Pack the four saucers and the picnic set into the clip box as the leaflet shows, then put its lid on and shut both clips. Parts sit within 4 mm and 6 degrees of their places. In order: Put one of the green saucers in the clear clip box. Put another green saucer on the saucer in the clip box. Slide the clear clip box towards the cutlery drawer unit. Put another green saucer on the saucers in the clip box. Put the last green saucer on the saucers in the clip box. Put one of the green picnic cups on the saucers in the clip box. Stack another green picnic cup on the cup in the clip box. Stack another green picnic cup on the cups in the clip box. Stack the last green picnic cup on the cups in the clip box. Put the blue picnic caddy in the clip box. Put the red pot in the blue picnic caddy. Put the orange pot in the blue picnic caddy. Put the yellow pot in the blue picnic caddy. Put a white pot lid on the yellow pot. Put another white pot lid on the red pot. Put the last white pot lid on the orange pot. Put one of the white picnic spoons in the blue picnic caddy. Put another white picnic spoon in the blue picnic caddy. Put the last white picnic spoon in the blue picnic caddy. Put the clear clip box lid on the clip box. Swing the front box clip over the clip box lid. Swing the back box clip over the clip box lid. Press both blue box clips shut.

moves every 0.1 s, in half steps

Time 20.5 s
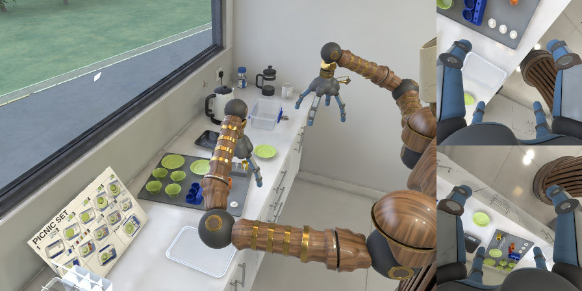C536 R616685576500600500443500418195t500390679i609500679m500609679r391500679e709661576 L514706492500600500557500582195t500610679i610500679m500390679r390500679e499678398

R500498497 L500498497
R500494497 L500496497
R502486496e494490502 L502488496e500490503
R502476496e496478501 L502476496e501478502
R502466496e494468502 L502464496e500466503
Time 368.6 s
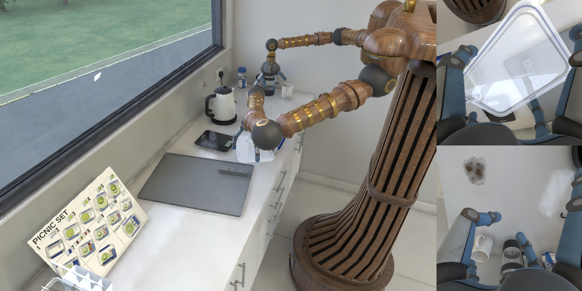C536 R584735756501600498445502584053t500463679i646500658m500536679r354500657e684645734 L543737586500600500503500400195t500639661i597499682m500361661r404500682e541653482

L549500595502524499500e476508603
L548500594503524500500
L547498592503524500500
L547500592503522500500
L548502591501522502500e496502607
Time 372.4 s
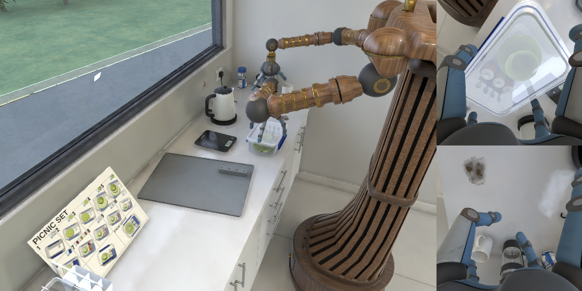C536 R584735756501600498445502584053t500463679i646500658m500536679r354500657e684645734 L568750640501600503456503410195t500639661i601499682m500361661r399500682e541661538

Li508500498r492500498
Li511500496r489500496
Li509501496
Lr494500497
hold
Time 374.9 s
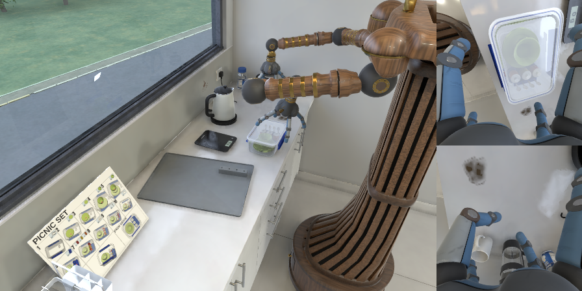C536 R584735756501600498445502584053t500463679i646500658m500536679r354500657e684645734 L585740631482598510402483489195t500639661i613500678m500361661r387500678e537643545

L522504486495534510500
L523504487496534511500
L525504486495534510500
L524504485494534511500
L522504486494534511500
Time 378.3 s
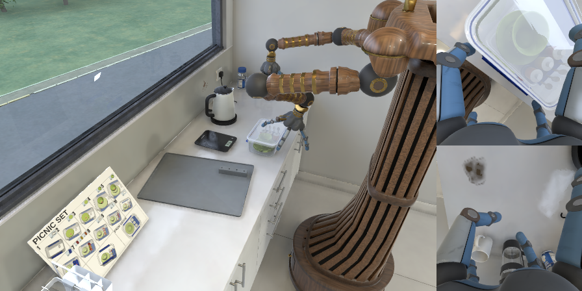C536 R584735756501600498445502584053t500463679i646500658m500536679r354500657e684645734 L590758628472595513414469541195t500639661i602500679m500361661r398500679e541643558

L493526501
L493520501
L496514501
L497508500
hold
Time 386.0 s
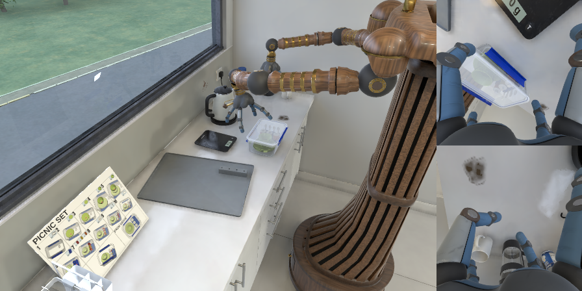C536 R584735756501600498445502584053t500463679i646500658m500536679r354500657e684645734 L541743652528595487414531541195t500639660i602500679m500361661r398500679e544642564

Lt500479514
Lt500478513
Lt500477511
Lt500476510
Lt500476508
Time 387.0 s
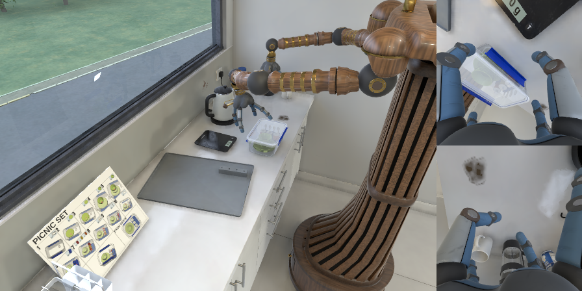C536 R584735756501600498445502584053t500463679i646500658m500536679r354500657e685645734 L541743652528595487414531541195t500578688i602500679m500361661r398500679e544642564

Lt500494500
Lt500494500
Lt500495499
Lt500495499
Lt500496499
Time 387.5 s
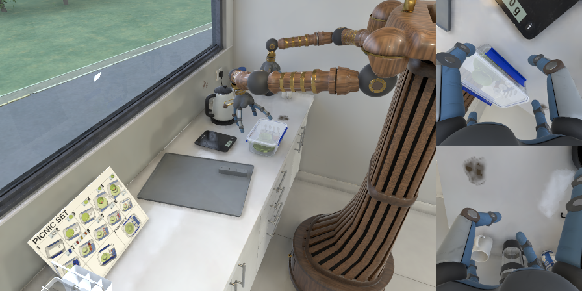C536 R584735756501600498445502584053t500463679i646500658m500536679r354500657e685645734 L541743652528595487414531541187t500568687i602500679m500361661r398500679e544642564

Lt500495499
Lt500495499
Lt500495499
Lt500495499
Lt500495498
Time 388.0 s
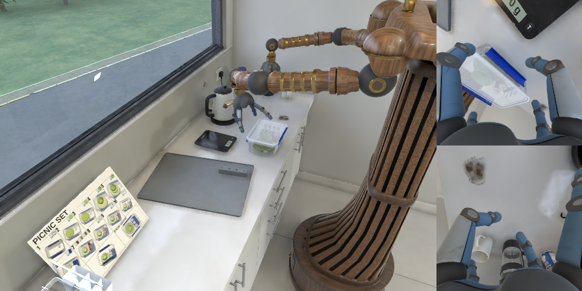C536 R584735756501600498445502584053t500463679i646500658m500536679r354500657e685645734 L541743652528595487414531541180t500561685i602500679m500361661r398500679e544642564

Lt500496498
Lt500496498
Lt500495498
Lt500494498
Lt500494498
L505510496t500495498
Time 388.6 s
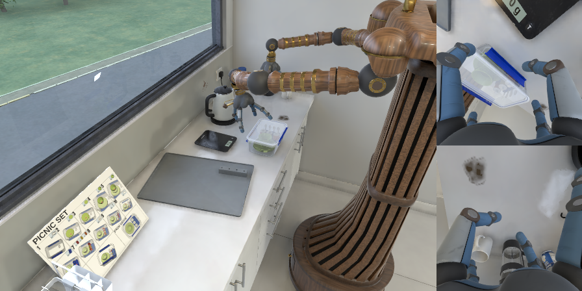C536 R584735756501600498445502584053t500463679i646500658m500536679r354500657e685645734 L541743652528595487414531541170t500551681i602500679m500361661r398500679e544642564

L508526493t500496498
L511544491t500496497
L513556491500500500500t500496497e517534517
L515554490t500496497e516528515
L513540491500500500500t500496498
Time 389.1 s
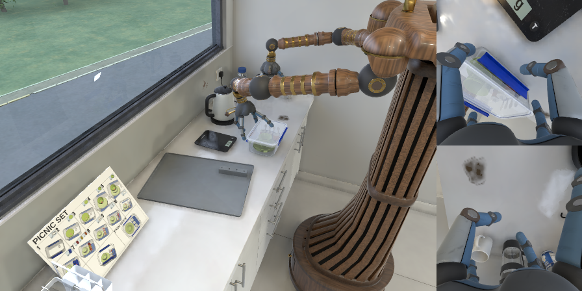C536 R584735756501600498445502584053t500463679i646500658m500536679r354500657e685645734 L544756651528595486414531541163t500544677i602500679m500361661r398500679e546649565

L511530491t500498499
L511526491
L510522494
L509516495t500501500
L506510495
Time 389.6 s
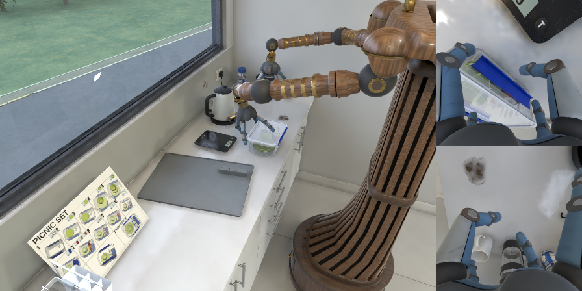C536 R584735756501600498445502584053t500463679i646500658m500536679r354500657e685645734 L546762650528595486414531541162t500543676i602500679m500361661r398500679e548653565

hold
hold
Li495500500r503500500
Li490500502r509500502
Li490500502
Li490500501r508500501
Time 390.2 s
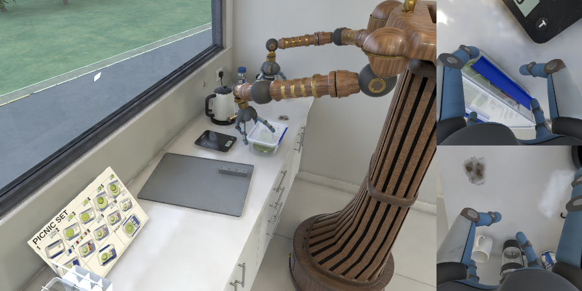C536 R584735756501600498445502584053t500463679i646500658m500536679r354500657e684645734 L546763650528595487414531541162t500543676i594500680m500361661r404500681e548653565

Lr505500500
Li495500500r504500500
Lt500500501i495500500r504500500
Lt500501501i494501499r504500499
Lr504500499
Lt500502501i493501500r504500499
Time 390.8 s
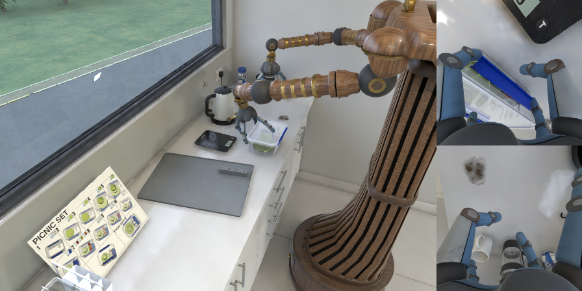C536 R584735756501600498445502584053t500463679i646500658m500536679r354500657e684645734 L546763649528595487414531541163t500544677i587500679m500361661r412500680e548653565

Li490500500r506500499
Li487499501r507500500
L502496499i485499501r509500500
L497496500i485498501r512501501
L494494502i484497501r515501501
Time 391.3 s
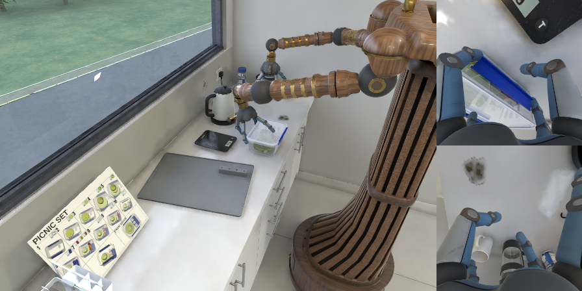C536 R584735756501600498445502584053t500463679i646500658m500536679r354500657e685645734 L546763650528595486414531541164t500545678i585501679m500361661r413500679e548654565

L490492504
L487488506
L486484505
L487480503
L489478502
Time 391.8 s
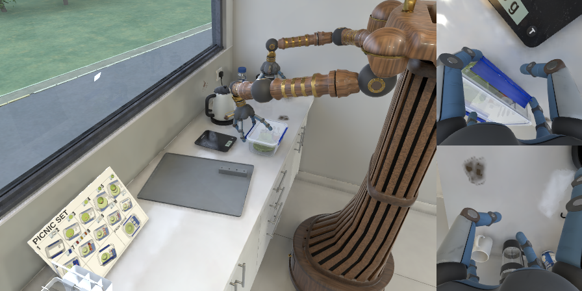C536 R584735756501600498445502584053t500463679i646500658m500536679r354500657e685645734 L542760652528595486414531541165t500545678i586500680m500361661r414501679e549653567

L492474499
L497472497e501486510
L502472496e499484508
L506474495
L509478492
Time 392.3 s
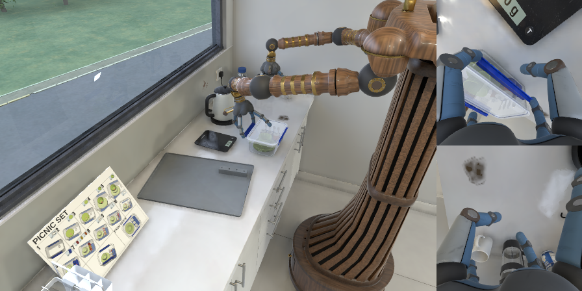C536 R584735756501600498445502584053t500463679i646500658m500536679r354500657e685645734 L542754652528595487414531541165t500545678i585499680m500361661r413501679e547648566

L513480491
L515484490
L513488491
L512490492
L510494494
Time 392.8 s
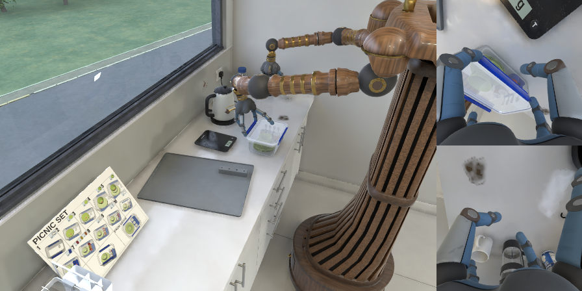C536 R584735756501600498445502584053t500463679i646500658m500536679r354500657e685645734 L544750651528595487414531541165t500545678i585499680m500361661r413501679e545646563

L508496493
hold
hold
Li507500500r493500500
Li508500500r492500500
Li510500499r490500499
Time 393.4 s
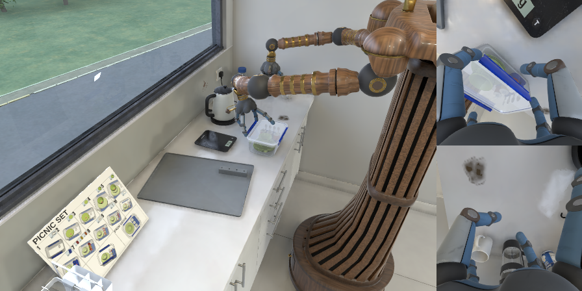C536 R584735756501600498445502584053t500463679i646500658m500536679r354500657e685645734 L545750650528595487414531541165t500545678i587500680m500361661r411502680e544646562

Li510499498r492500499
Li509498499r494500500
hold
Li502498501r497500500
Lt500499500i498498502r498500500
Lt500499499i496498503
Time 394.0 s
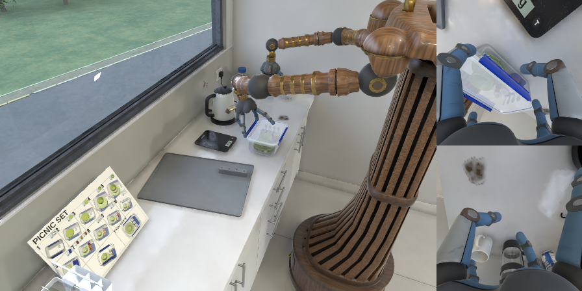C536 R584735756501600498445502584053t500463679i646500658m500536679r354500657e684645734 L545750650528595486414531541165t500545678i600499680m500361661r399502679e544646563

Lt500498499i496498503
Li497499502
Li498499501
L502496499i500499499
L499482498i505499497
L497466500e498480504
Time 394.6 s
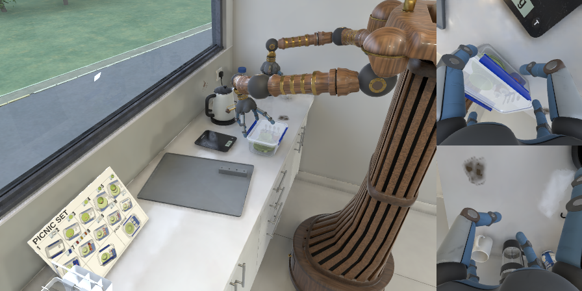C536 R584735756501600498445502584053t500463679i646500658m500536679r354500657e685645734 L545749650528595486414531541163t500544677i599499681m500361661r398502679e544646563

L513454494504500507500i505500497
L536452484508500515500i501501499r500499500
L557464471509500519500
L570480465510500520500e480462462
L576486465511500522500r500499500e485464471
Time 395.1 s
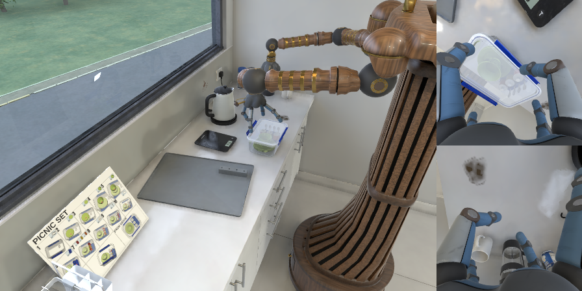C536 R584735756501600498445502584053t500463679i646500658m500536679r354500657e685645734 L555739646514599493411516542163t500544677i603499679m500361661r398501679e538634552

L573488468510500520500e491470484
L561492473509500516500e495480491
L539494481506500510500e497484497
L521496487
L508496493500500500500
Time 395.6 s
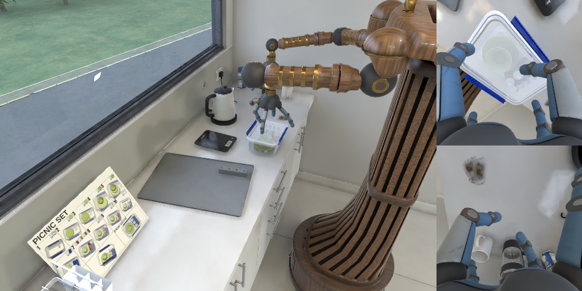C536 R584735756501600498445502584053t500463679i646500658m500536679r354500657e684645734 L568737641500600500410500543163t500544677i603499679m500361661r398500679e536628549

L503498497500500500500
hold
hold
hold
Lt500503501i502501500m500501501r497500499
Lt500519506i510501497m500508506r486500496
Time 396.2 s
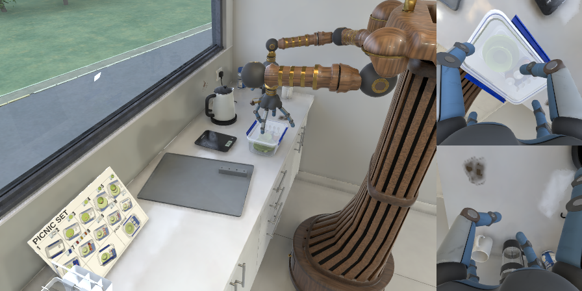C536 R584735756501600498445502584053t500463679i646500658m500536679r354500657e684645734 L568737641500600500410500543164t500545678i604500678m500362662r397500679e536628549

Lt500539507i529500489m500518513r472500490
Lt500551502i531500486m500525515r471500487
Lt500544497i531500483m500522512r472500484
Li518500488r482500488
Lt500513497i510500492r488500491
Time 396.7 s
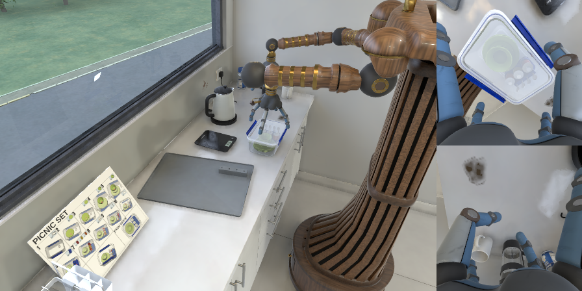C536 R584735756501600498445502584053t500463679i646500658m500536679r354500657e684645734 L568737641500600500410500543195t500606680i645500659m500389678r357500660e536628549

hold
hold
Lt500517490m500488494
Li504500496
Lm500488494
